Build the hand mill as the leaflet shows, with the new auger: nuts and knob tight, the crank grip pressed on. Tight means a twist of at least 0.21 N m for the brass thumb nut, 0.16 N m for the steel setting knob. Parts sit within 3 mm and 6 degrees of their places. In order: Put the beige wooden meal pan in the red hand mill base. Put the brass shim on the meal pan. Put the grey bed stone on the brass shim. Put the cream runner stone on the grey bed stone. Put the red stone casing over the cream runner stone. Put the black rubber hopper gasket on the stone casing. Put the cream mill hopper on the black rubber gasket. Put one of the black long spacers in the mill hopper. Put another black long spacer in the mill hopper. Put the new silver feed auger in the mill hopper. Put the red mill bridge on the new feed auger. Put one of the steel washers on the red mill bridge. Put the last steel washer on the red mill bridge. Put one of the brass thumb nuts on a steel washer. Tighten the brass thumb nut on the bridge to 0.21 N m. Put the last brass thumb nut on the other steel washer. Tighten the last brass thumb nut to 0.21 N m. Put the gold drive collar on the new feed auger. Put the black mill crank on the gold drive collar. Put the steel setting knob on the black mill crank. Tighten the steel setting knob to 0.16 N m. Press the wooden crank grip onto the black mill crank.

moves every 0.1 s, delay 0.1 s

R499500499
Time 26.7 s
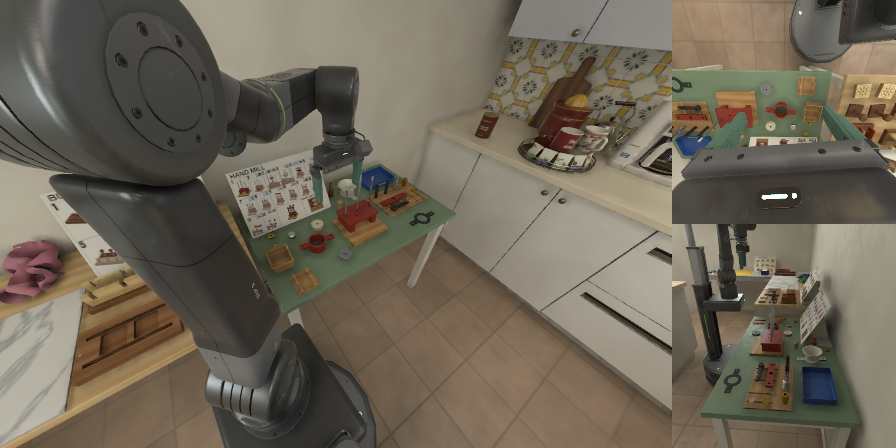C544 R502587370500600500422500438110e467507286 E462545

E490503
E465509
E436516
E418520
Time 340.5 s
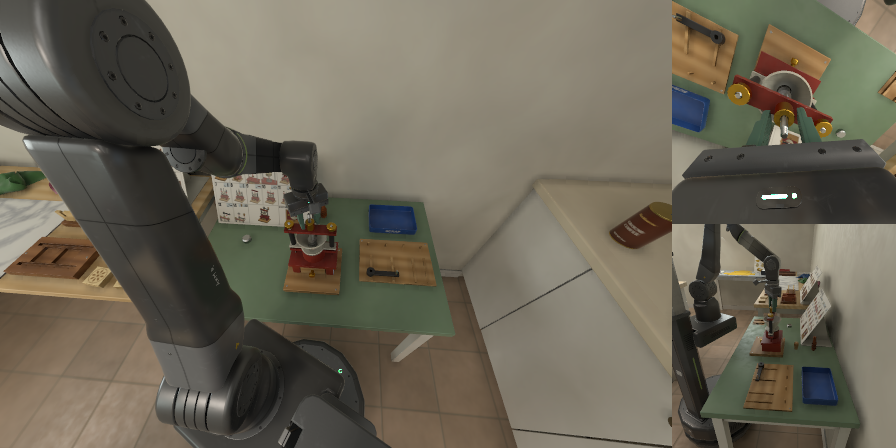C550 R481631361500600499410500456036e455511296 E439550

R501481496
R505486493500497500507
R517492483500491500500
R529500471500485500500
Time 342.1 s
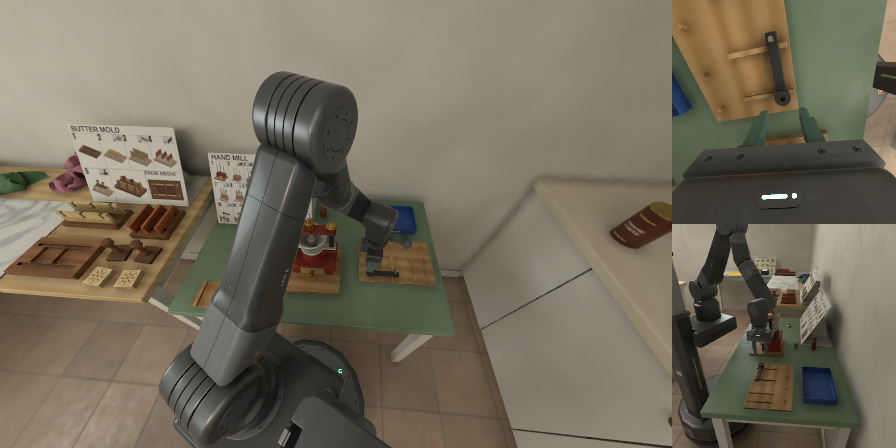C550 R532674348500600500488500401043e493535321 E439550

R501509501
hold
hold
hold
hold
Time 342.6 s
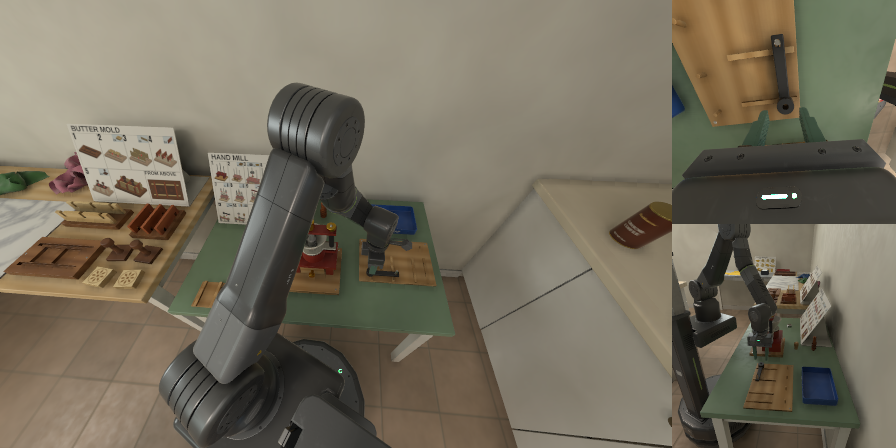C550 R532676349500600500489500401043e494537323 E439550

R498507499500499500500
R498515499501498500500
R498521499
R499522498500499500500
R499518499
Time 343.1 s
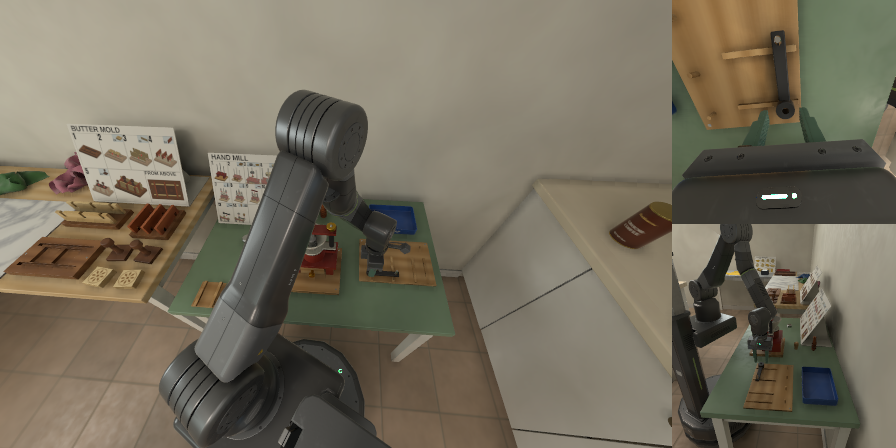C550 R532683349500600500491500400043e497543327 E439550

R499512500
R499506500
hold
hold
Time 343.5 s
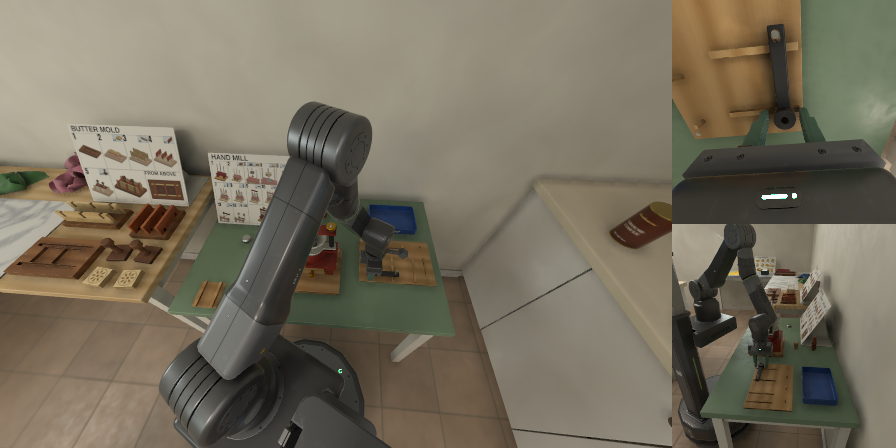C550 R532688348500600500492500400043e498545328 E439550

R499500499500500500460
R499500499500500500460
R499499500500500500460
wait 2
R499500499500500500490
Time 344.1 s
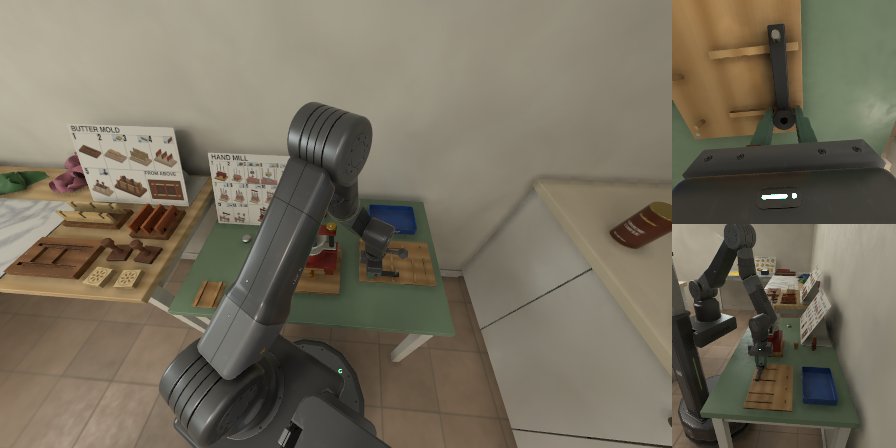C550 R532688348500600500492500400029e498545328 E439550

R499500499500500500490
R499500499500500500490
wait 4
R499493500
R497484500
R489473502
R480465503
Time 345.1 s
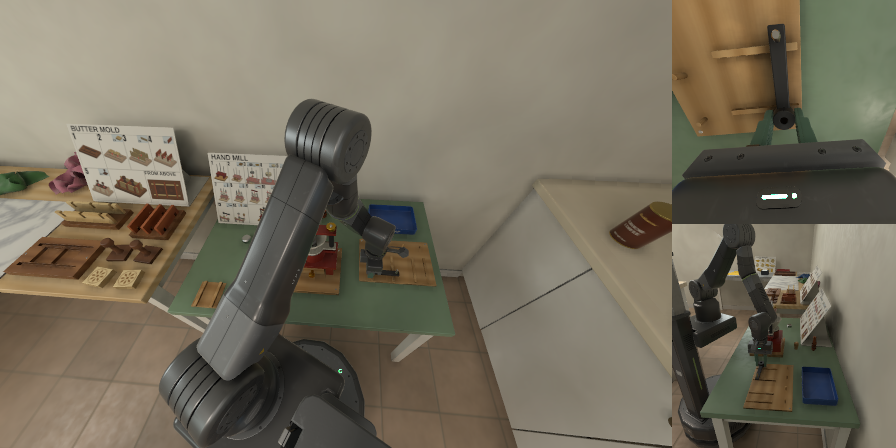C550 R531684348500600500492500400029e495540326 E439550

R478454504
R480445504
R482441504
R482441506
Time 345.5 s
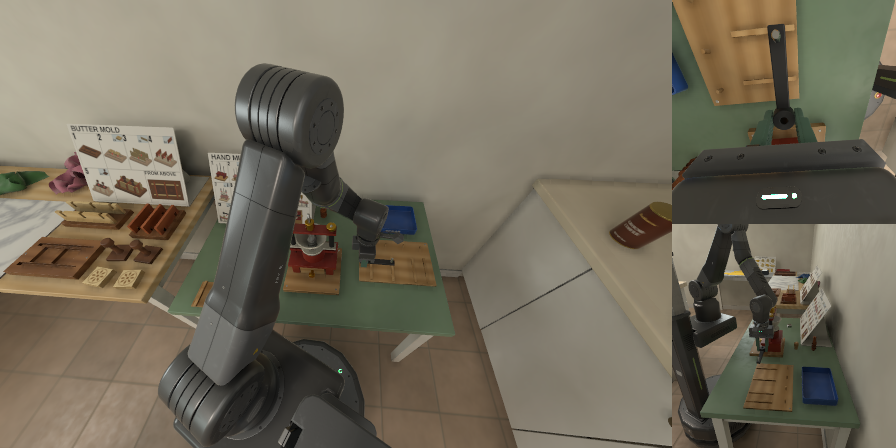C550 R523663350500600500492500400029e482525314 E439550

R479442507
R474444507
R469447508
R464450509
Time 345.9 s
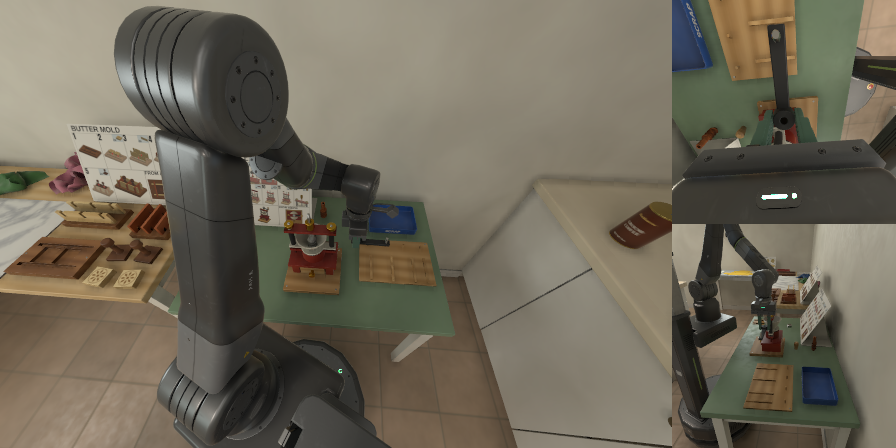C550 R513638353500600500492500400029e468514300 E439550

R457455509500499500500
R451460510
R450468510
R454476509
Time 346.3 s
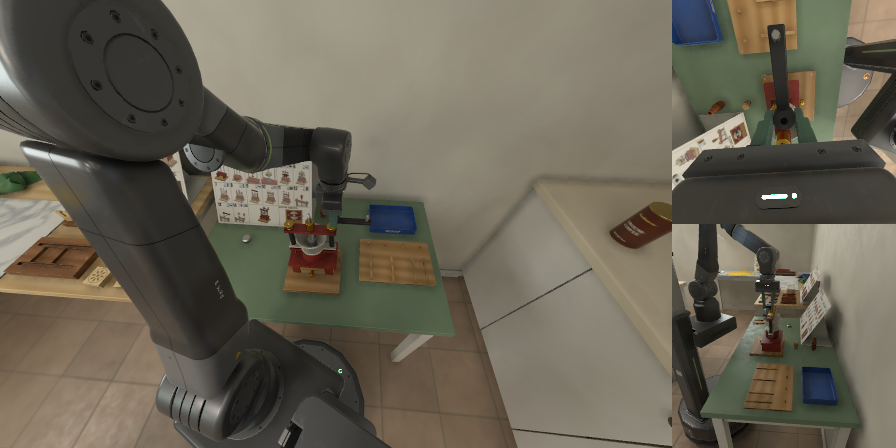C550 R494619358501600500493500400029e457509288 E439550

R464486507
R475494505
R487503502
R496508500
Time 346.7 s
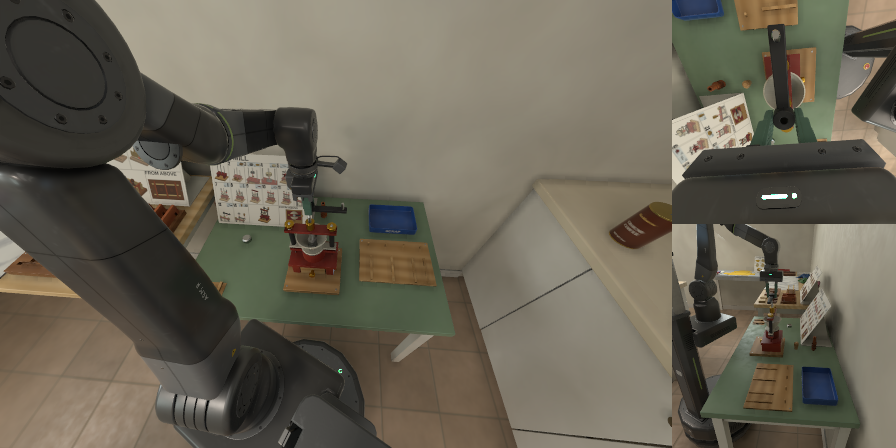C550 R480614361500600500493500400029e454508286 E439550

hold
R500501500
hold
hold
hold
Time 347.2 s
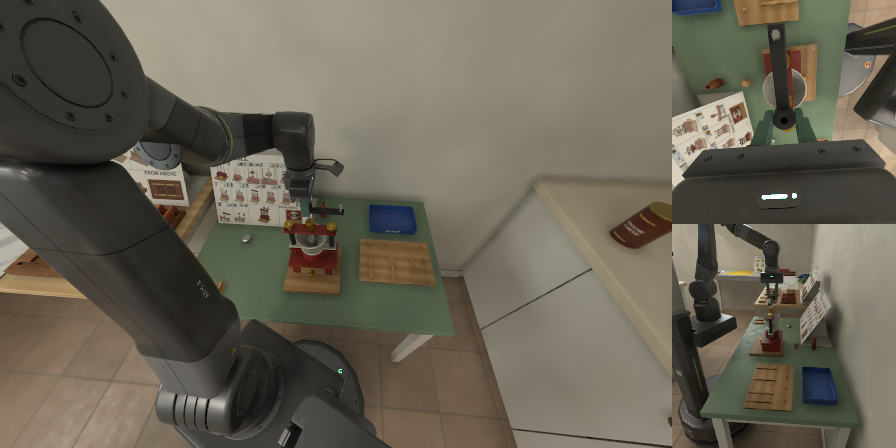C550 R480617361500600500493500400029e454508287 E439550

R500500499
R501501499500499500500
R501503499
R501504499
R500504499
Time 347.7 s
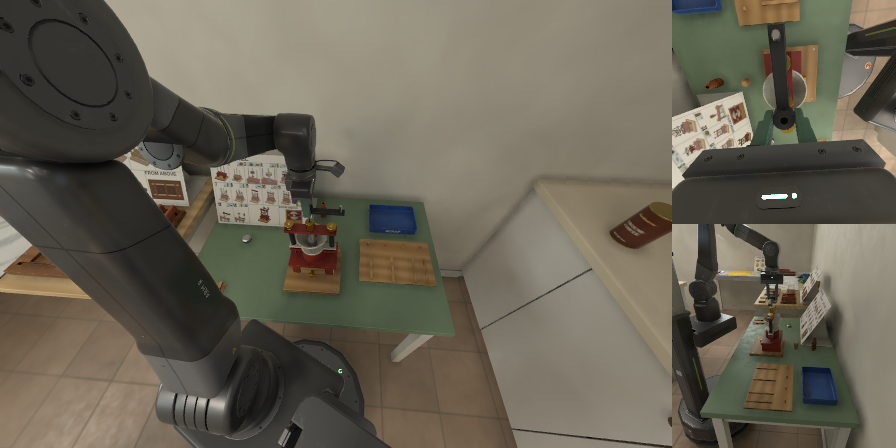C550 R481618361500600500494500400029e454508288 E439550

R500504499
R499505499
R499505499
R500505499
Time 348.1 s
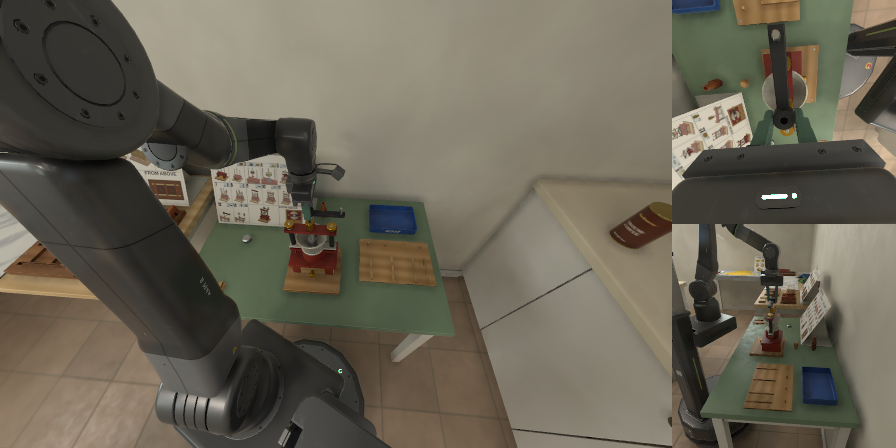C550 R481620361500600500494500400029e454509289 E439550

R500504499
R500504499
R499503499
R499503499
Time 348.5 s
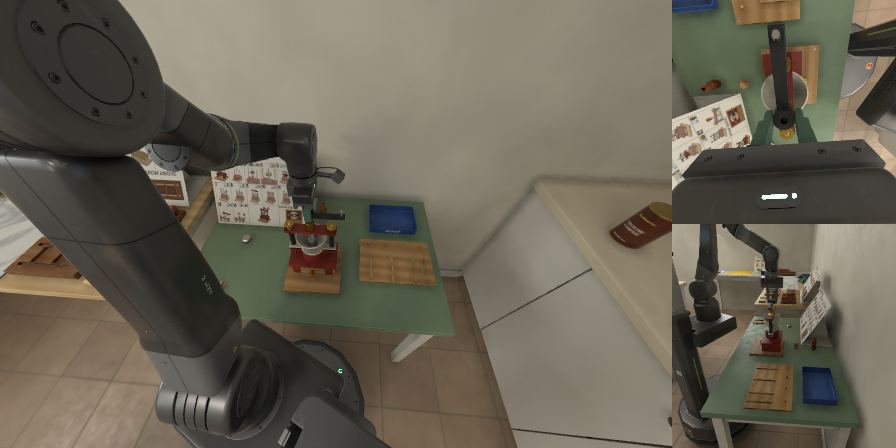C550 R481622360500600500494500400029e455509290 E439550

R499504499
R499507499
R499499499
hold
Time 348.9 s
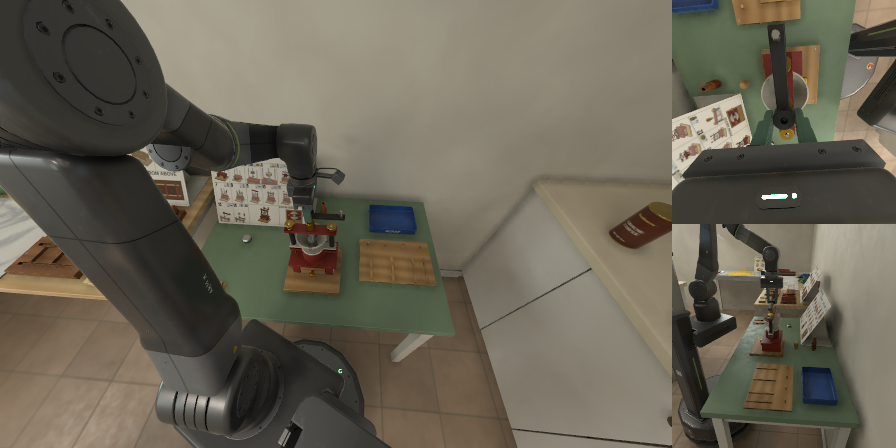C550 R481622361500600500494500400029e455509290 E439550

hold
hold
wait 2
R498500499
R497500499
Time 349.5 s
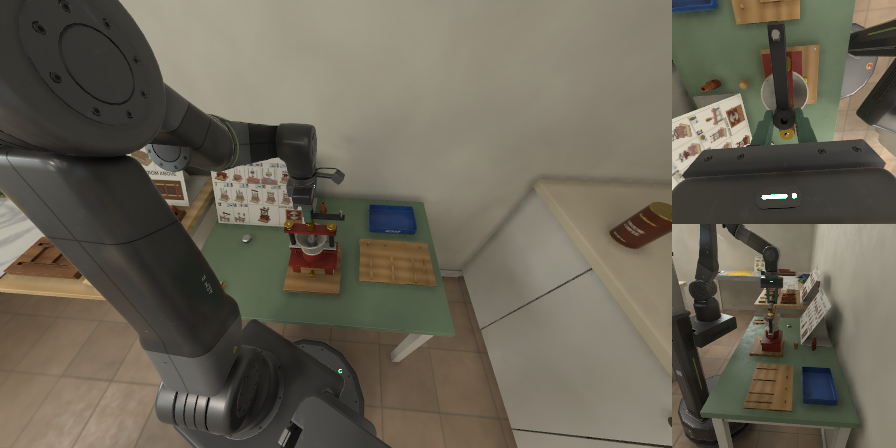C550 R481623360500600500494500400029e454509290 E439550

R498500498
R500500497
R501500497
R502500498
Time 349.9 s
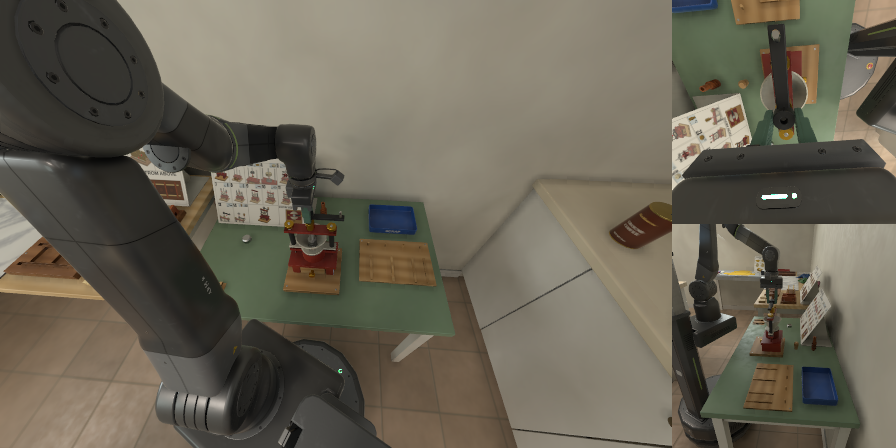C550 R481623360500600500494500400029e454509290 E439550

R502500499
R502500501
R502499502
R501499502
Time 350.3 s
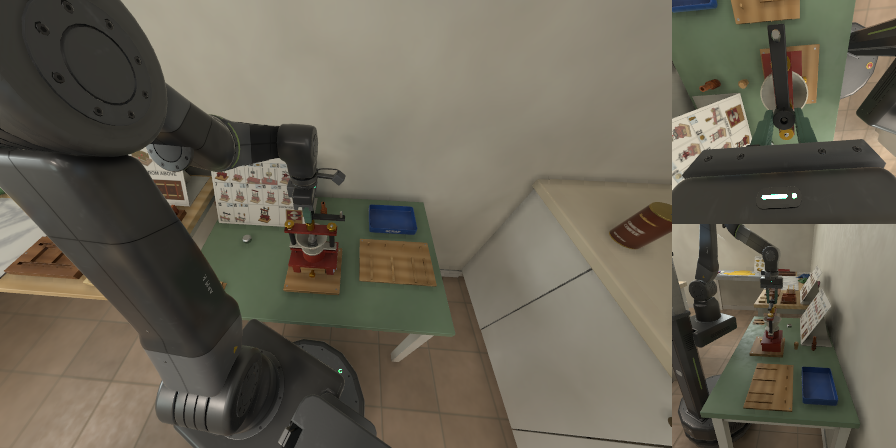C550 R481623360499600500494499400029e455509291 E439550

R500500502
R499500502
R498500500
R498500499
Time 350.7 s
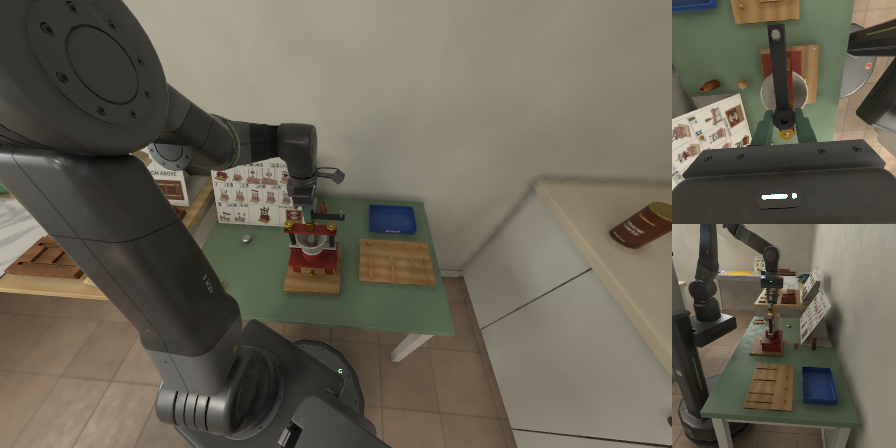C550 R481623361500600499494499400029e454509291 E439550

R500500499
R501499499
hold
hold
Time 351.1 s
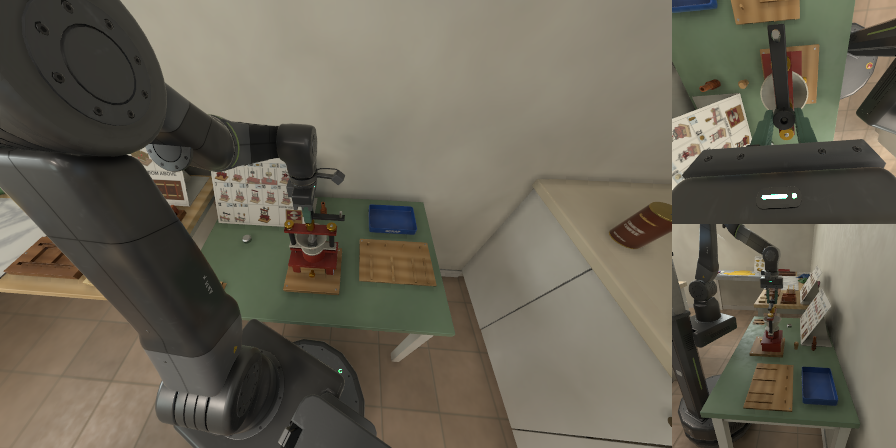C550 R481623360500600500494500400029e455509290 E439550

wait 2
R500500499
R500502499
R499504499
R500506499
R500505499
R500505500
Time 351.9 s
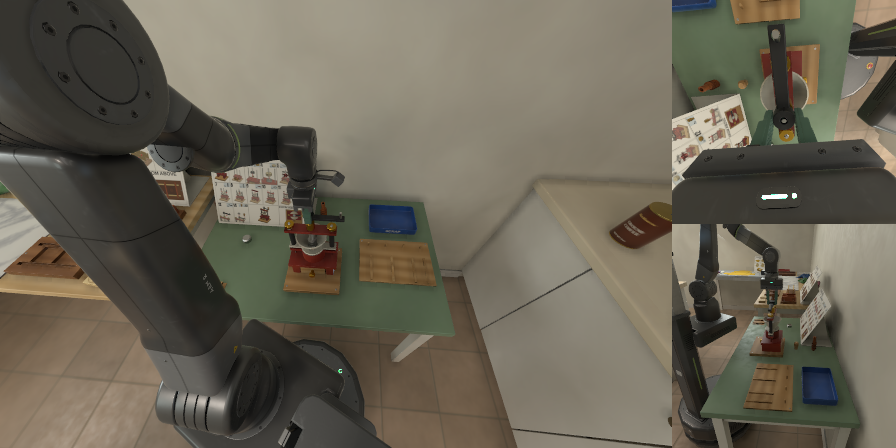C550 R481625360500600500494500400029e455510292 E439550

R500505500
R500505500
R500504499
hold
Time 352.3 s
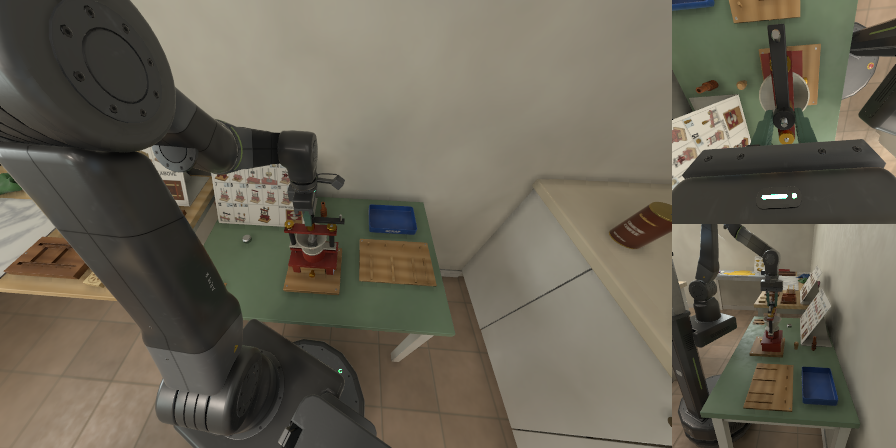C550 R481627360500600500494500400029e455510293 E439550

hold
hold
R500499500500500500514
R500499500500500500509
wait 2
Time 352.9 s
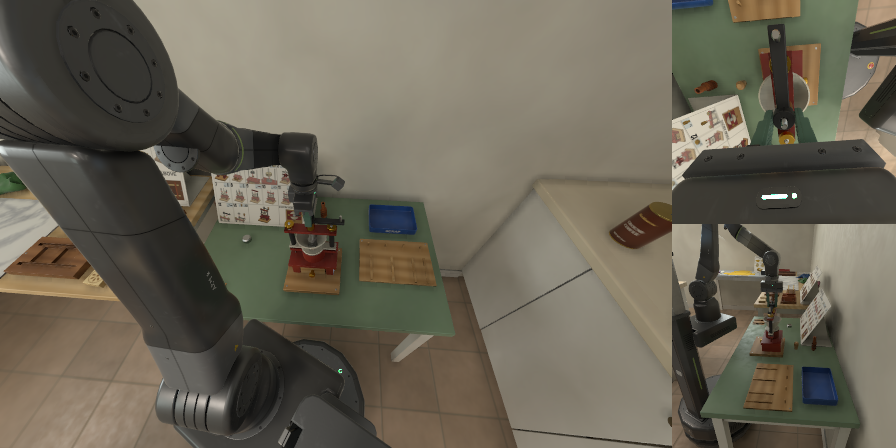C550 R481627360500600500494500400038e455510293 E439550

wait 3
R499500499
hold
hold
R499492499
R499484499
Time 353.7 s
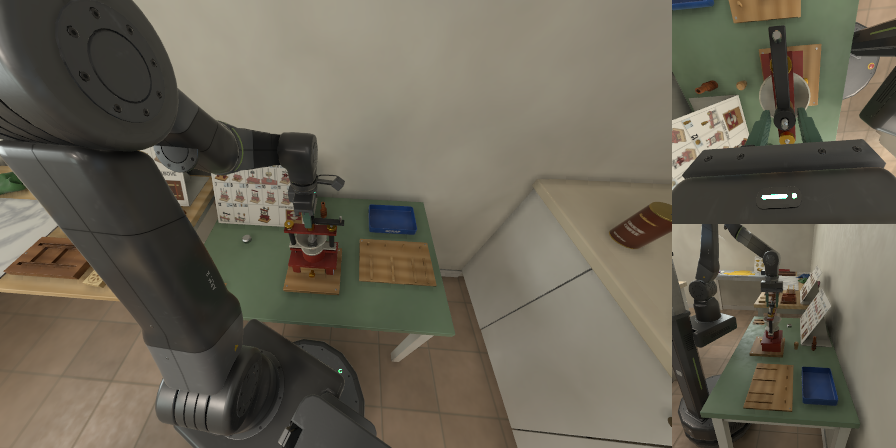C550 R481627360500600500494500400038e455510293 E439550

R496484499500499499500
R490490500500498499510
R475498502500495500500
R460505504500493500500
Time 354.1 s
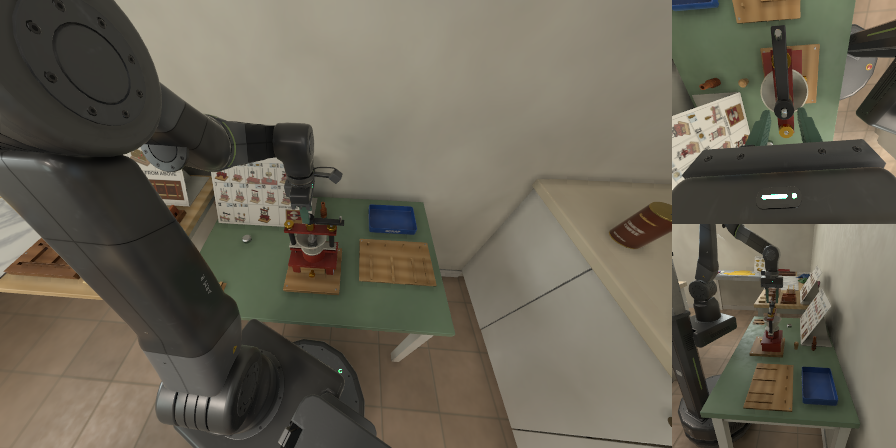C550 R477622361501600500496500400038e453509289 E439550

R448513506500491500500
R443520508500490501500
R444525511500490501500
R448529514500491500500
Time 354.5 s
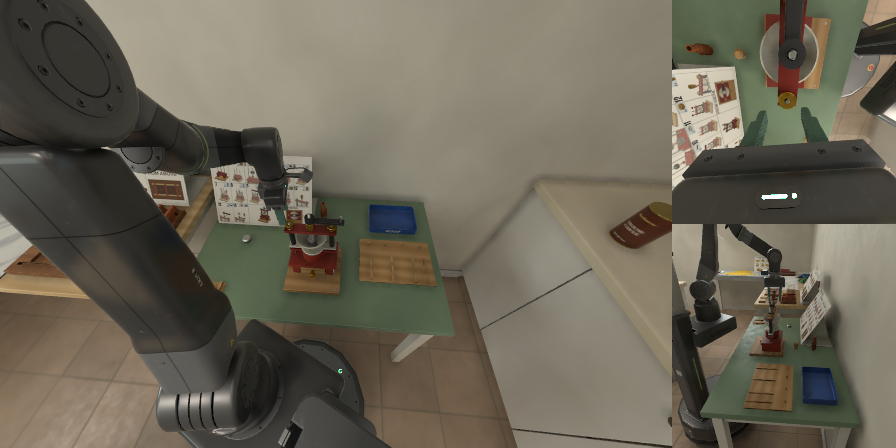C550 R455629364500600500510500400048e445511295 E439550

R453534517501493500500
R458539520501493501500
R461543522500492501500
R463545522500490501500
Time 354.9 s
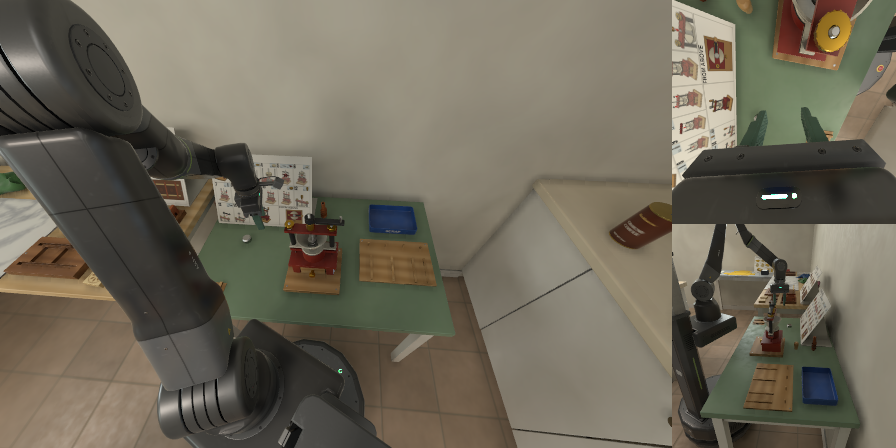C550 R436644372501600500521500402048e435519311 E439550

R463545522501487501500
R463543522501485501500
R462543522501483500500
R463542521501483500500
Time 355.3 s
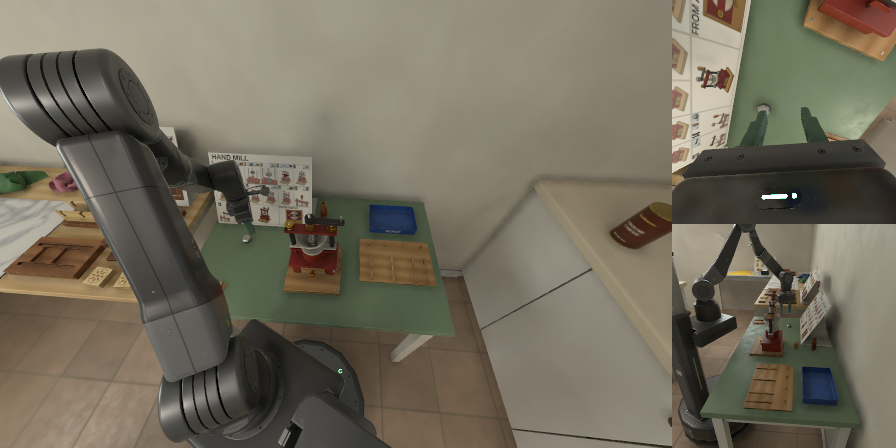C550 R419664382501600500541500409048e422534327 E439550

R470536516500486501500
R479528511500489501500
R490518506501494501500
R497511501
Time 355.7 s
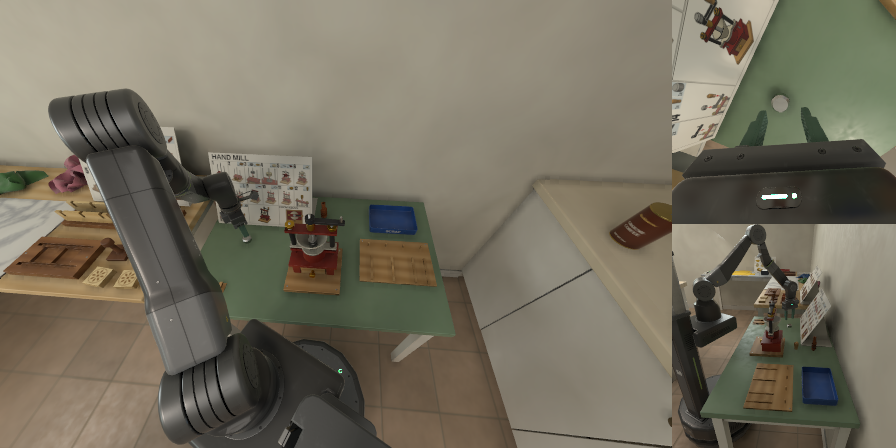C550 R408678388501600499558499418048e415545335 E439550

R500505500501499500500
hold
R500499499500500500500
hold
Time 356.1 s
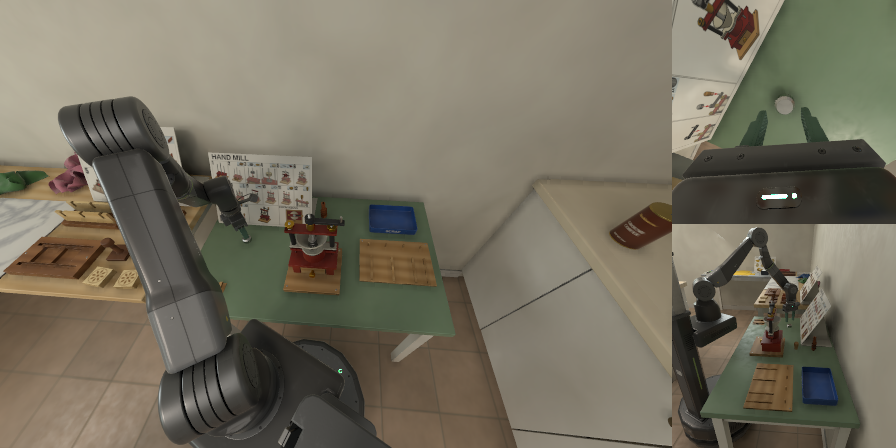C550 R407680389500600500559500419048e414546336 E439550

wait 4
R501499499
R502499498
hold
hold
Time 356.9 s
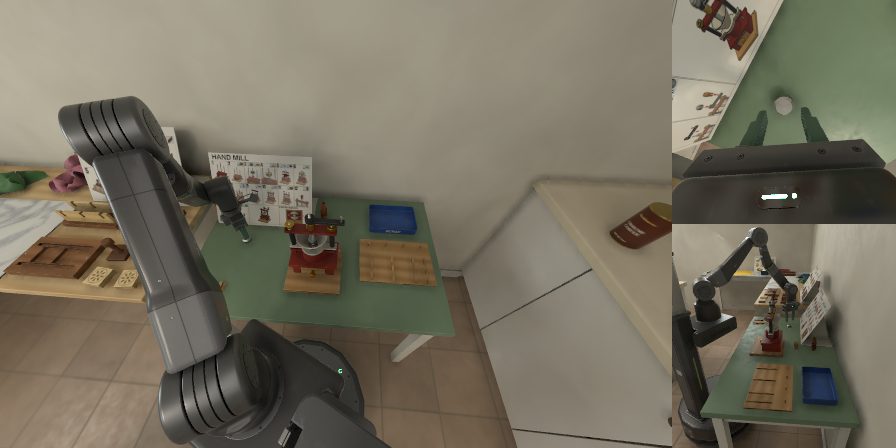C550 R408680388500600500559500419048e414546336 E439550

hold
R500506499
R499514499
R499520499
R500521499
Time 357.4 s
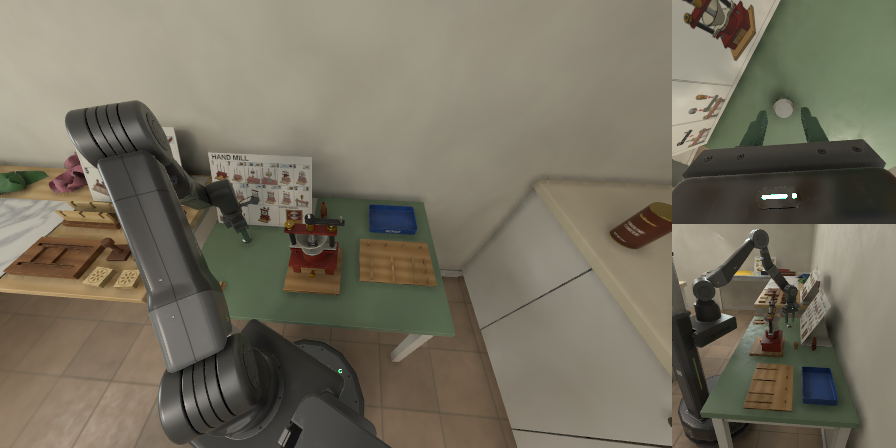C550 R407686388500600500559500419048e413549338 E439550

R501518498
R501512499
R501506499
hold
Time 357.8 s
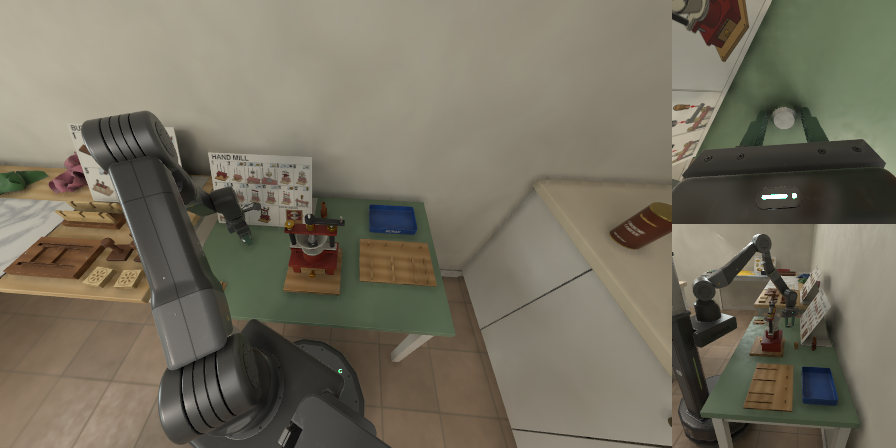C550 R407692388500600500559500419048e412554341 E439550

hold
R500499499500500500460
R500499499500500500460
R500499499500500500460
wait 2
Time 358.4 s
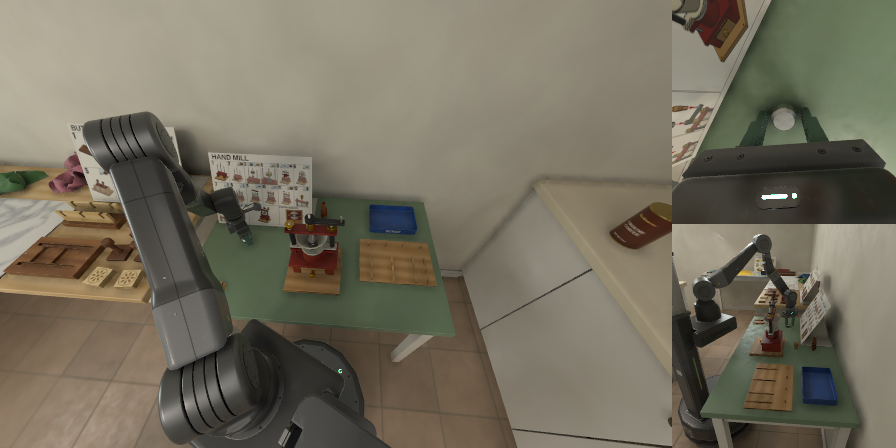C550 R407692388500600500559500419042e412554341 E439550

R500499499501500500466
hold
hold
hold
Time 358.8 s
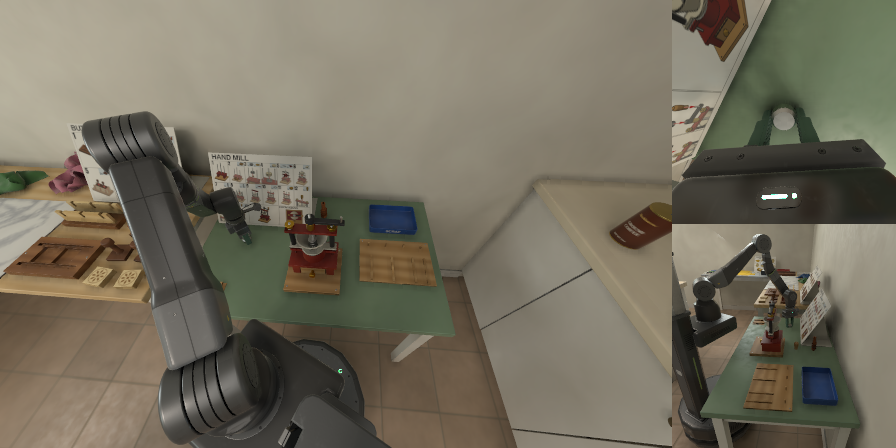C550 R407692388501600500559500419033e412554341 E439550

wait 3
R501490498
R503480497
R513466495500498501500
R523456492499496500500
R532451488500495500500
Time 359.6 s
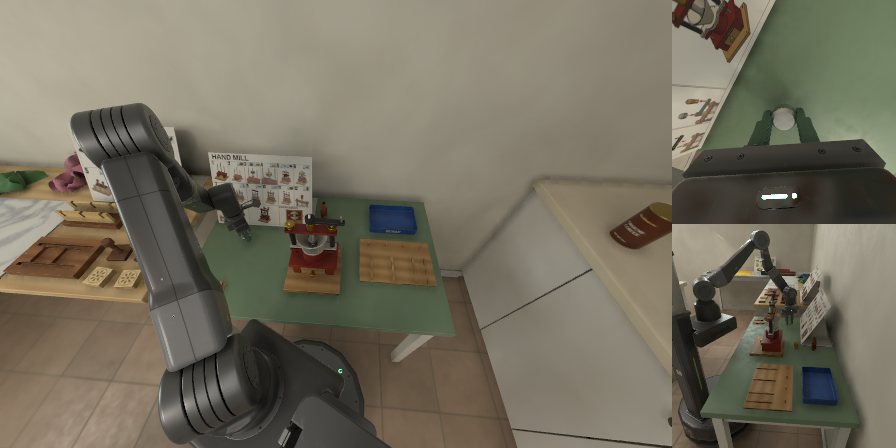C550 R411682387500600500560501420033e418543335 E439550

R538451486500495500500
R541452485500494500500
R541453485499494500500
R541453485499494499500
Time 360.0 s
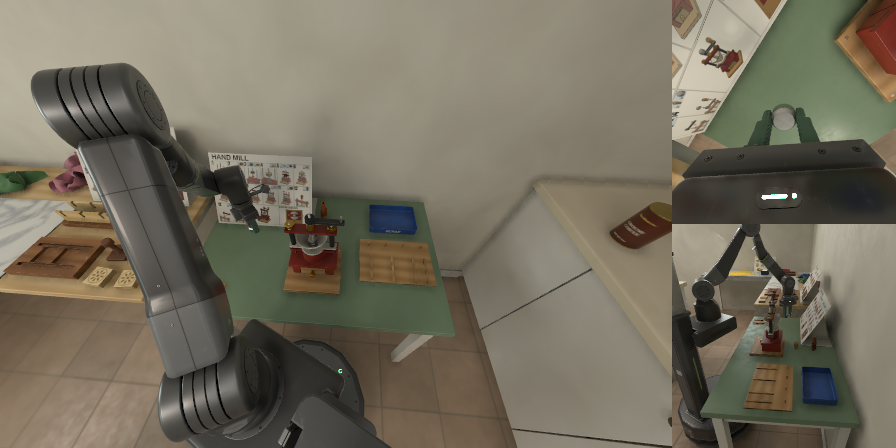C550 R427661381499600501567501426033e431527322 E439550

R541453487500494499500
R540452487500494500500
R539450487500494500500
R538450485500493499500
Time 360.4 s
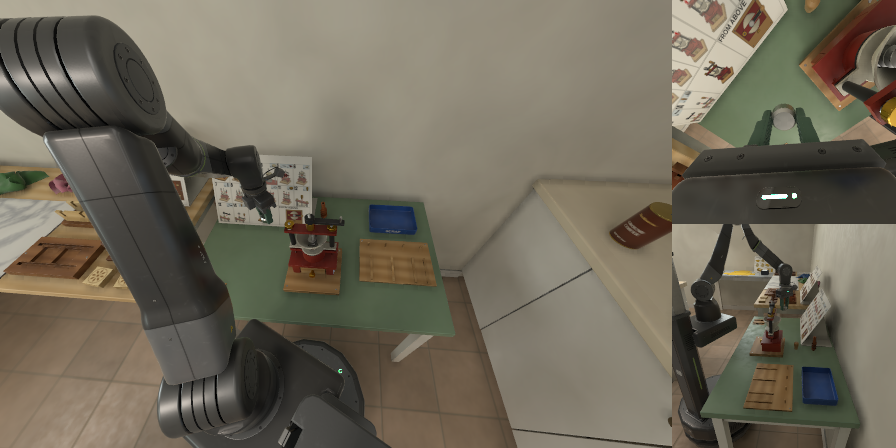C550 R445640376499600501573501432033e442516307 E439550

R539452483499491499500
R543457481499488500500
R546463480500486500500
R546471479500484499500
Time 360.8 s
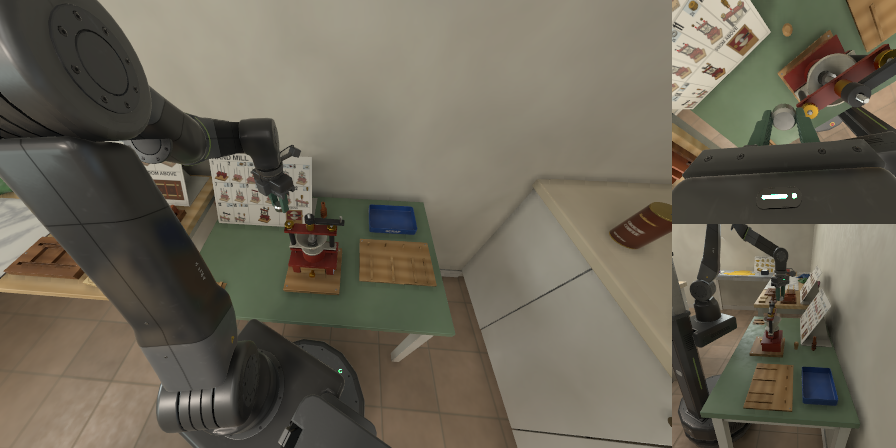C550 R463621369499600500583501444033e450509291 E439550

R542479480500484499500
R532489484499487499500
R521497488499491499500
R510504494500495500500
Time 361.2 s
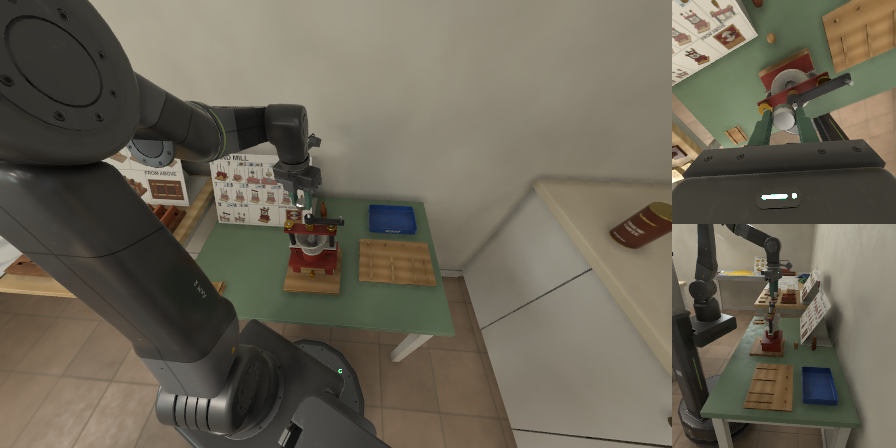C550 R479613361500600500593500462033e453508285 E439550

R503508497
R500506499
hold
hold
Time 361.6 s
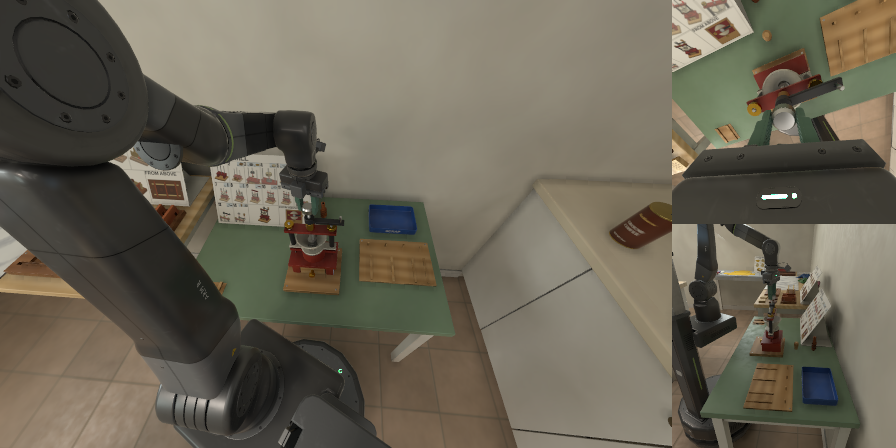C550 R481616360500600500594500465033e454508286 E439550

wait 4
R498499500
hold
hold
hold
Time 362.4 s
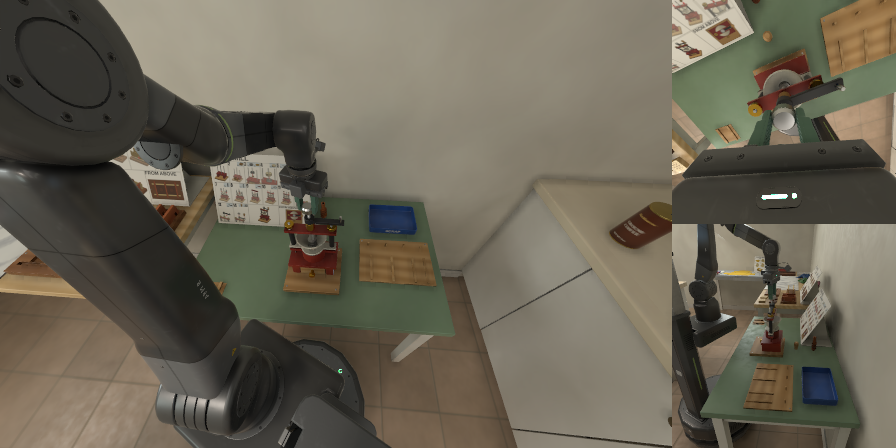C550 R480616360500600500594500465033e454508286 E439550

R499500499
R499501499
R499503499
R499504499
R499504499
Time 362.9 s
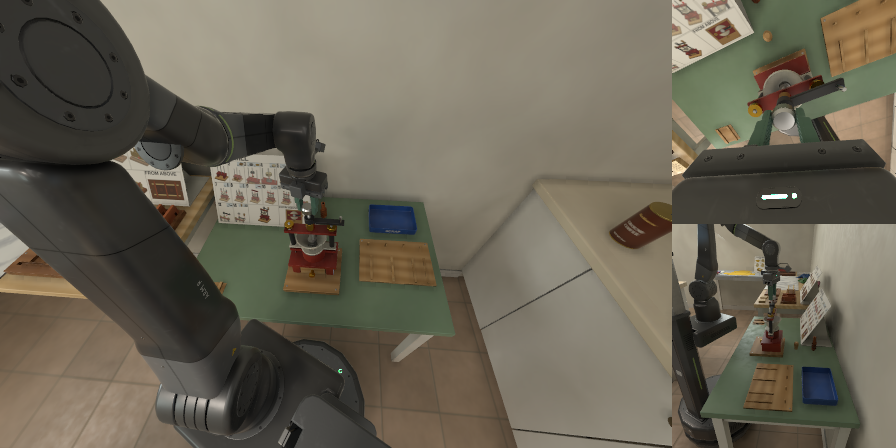C550 R480617360500600500594500465033e454508287 E439550

R500504500
R500504500
R499505499
R499505499
